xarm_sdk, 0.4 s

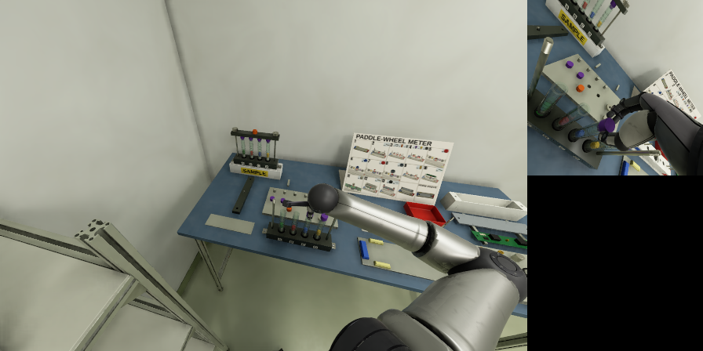R 411 -339 1023, 0 0 -100, 73 -68 0, 23, tips 12 19 105, 20 55 105, 5 54 106, -9 37 47. Base. Head -24 40. Camera 128 -37 1508, 70 -31 -64, -41 -91 0
arm.set_servo_cartesian([411.1, -339.0, 1023.2, 179.9, 0.1, 47.0])
arm.set_gripper_position(239)
arm.move_thumb(12.4, 19.2, 104.5)
arm.move_index(19.8, 54.7, 105.2)
arm.move_middle(5.1, 54.4, 105.7)
arm.move_ring(-8.7, 36.6, 46.7)
base.move(0.0, 0.0, 0.0)
head.move(-24.1, 39.9)

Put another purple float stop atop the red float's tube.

arm.set_servo_cartesian([411.5, -339.1, 1023.7, 179.9, 0.0, 47.0])
arm.set_gripper_position(350)
arm.move_thumb(12.4, 16.1, 104.5)
arm.move_index(19.8, 61.8, 105.2)
arm.move_middle(5.1, 62.6, 105.6)
arm.move_ring(-8.6, 34.1, 53.3)
base.move(0.0, 0.1, 0.0)
